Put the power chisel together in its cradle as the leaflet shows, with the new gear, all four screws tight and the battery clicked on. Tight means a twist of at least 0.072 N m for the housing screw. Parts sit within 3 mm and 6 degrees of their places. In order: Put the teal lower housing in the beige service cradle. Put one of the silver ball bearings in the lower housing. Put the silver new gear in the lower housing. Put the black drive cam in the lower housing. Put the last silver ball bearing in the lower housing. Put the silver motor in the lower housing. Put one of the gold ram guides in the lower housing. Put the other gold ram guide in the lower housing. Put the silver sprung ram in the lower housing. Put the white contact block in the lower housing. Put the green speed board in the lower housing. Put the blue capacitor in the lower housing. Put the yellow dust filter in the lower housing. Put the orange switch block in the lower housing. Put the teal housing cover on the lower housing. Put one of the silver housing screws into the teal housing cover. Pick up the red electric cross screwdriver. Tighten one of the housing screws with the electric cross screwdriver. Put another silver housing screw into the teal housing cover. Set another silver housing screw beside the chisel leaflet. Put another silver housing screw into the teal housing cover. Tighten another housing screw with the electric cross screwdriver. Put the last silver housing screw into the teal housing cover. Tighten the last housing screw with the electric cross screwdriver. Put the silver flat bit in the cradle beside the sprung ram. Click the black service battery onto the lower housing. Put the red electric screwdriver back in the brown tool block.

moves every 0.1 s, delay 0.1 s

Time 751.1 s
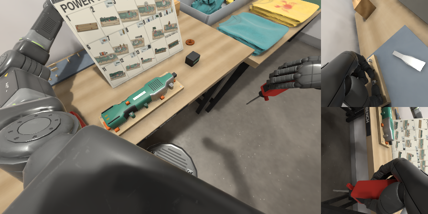C565 R592577303502589545400500505029t515524624i520569625m505569625r488569622l473564609e630564216 L411597405496599516426507433006t517467605i518437607m506456574r490460565l479461559e389558308 E526557

hold
L501502499t501501501
L502502500t501501502
Lt501501502
hold
L501503500t501501502
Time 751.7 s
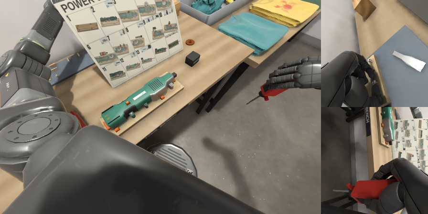C564 R592577303502589545400499505029t515524624i520569625m505569625r488569622l473564609e630564216 L411597406495599516426507433007t517468606i518437607m506456574r490460565l479461559e390558308 E526557

hold
Rt502536486
hold
Lt501498501i500502500
Lt500495500i500504500
Li500504500
Li500505500
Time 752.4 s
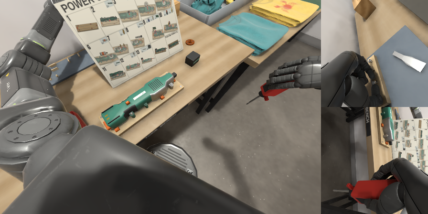C564 R592577303502589545400499505029t515524624i520569625m505569625r488569622l473564609e630564216 L411597406495599516426507433001t517465605i518441607m506456574r490460565l479461559e390558308 E526557

Li501504501
Lt501501501i501504501
Lt501502500i500500499
Lt501501499i500500499m500500497r500500498l500500498
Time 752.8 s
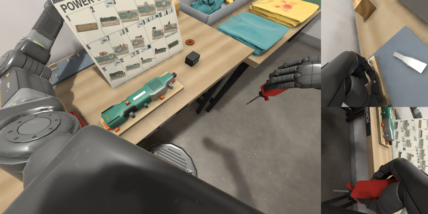C565 R592577303502589545400499505029t515524624i520569625m505569625r488569622l473564609e630564216 L411597406496599516426508433000t517465606i519444607m506456574r490460565l479461559e390558308 E526557

Lt501499500i500501500r500500497
Lm500500497l500500497
Lm500500497r500499498
hold
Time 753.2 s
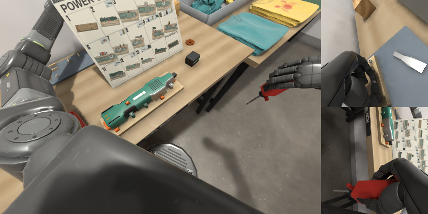C565 R592577303502589545400499505029t515524624i520569625m505569625r488569622l473564609e630564216 L411597406496599516426508433000t517465605i519444607m507456571r490460562l479461556e390558308 E526557

hold
Lt501499500m500500499r500500499l500499499
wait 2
L500500499
L500498499
L500496499
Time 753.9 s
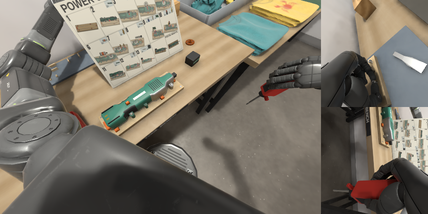C565 R592577303502589545400499505029t515524624i520569625m505569625r488569622l473564609e630564215 L411597406496599516426507433000t518465605i519444607m507456569r490459561l479460555e390558308 E526557

L500493499t500498500i500502500
L500490499i500502499
L500488499
L500488499t500497499i500502499
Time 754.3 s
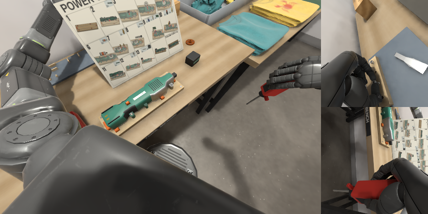C565 R592577303502589545400500505029t515524624i520569625m505569625r488569622l473564609e630564215 L411594406496599516426507433000t518464606i519444608m507456569r490459561l479460555e390557308 E526557

L500488499
Lt500498499
L501496499
hold
